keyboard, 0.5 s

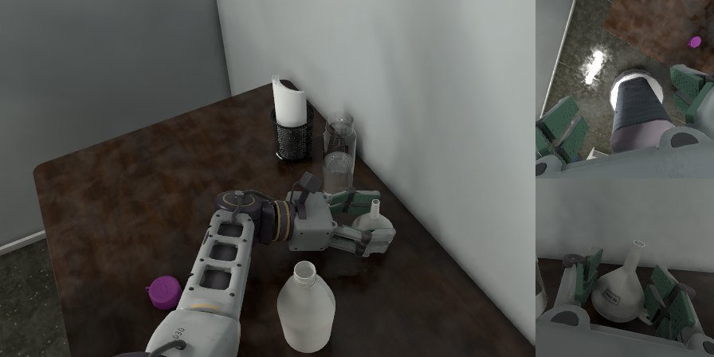R 126 659 518, 95 26 15, 15 1 -99, 68. L -544 219 573, 0 100 0, 94 0 -33, 112. Camera 711, -5 72 69, 100 8 0

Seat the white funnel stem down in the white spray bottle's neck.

R> a13 r66 s4 x2
